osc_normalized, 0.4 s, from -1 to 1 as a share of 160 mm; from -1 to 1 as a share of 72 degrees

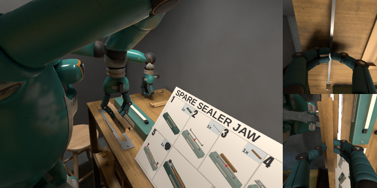R 290 -60 147, 0 0 -100, 98 18 0, 13, tips 0 -15 145, 12 14 145, -12 14 145. L 562 317 15, 1 0 -100, 18 -98 0, 0, tips 0 10 129, 12 -7 130, -12 -7 130. Base. Camera 182 -606 486, 31 85 -42, 94 -32 5

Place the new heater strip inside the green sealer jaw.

[0.000, 0.000, 0.000, 0.000, 0.000, 0.000, 1.00, 0.000, 0.000, 0.000, 0.000, 0.000, 0.000, 0.000, 0.000, 0.000, 0.000, -0.006, 0.096, 0.000, 0.000, 0.000, 1.00, 0.000, 0.000, 0.000, 0.000, 0.000, 0.000, 0.000, 0.000, 0.000, 0.000, 0.000, 0.000]
